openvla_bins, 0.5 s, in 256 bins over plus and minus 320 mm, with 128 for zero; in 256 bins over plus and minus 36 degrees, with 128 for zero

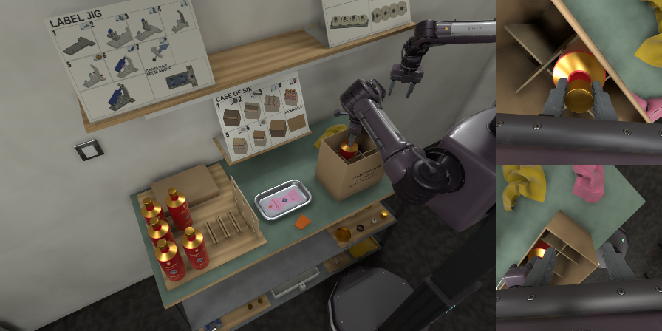R 633 -302 1307, 4 67 74, 95 21 -23, 61. L 463 -113 1400, 4 67 75, 31 -72 62, 31. Base. Camera 1214, -4 -66 -75

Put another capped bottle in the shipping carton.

128 128 128 128 128 128 141 128 127 128 128 128 128 112 128 128 128
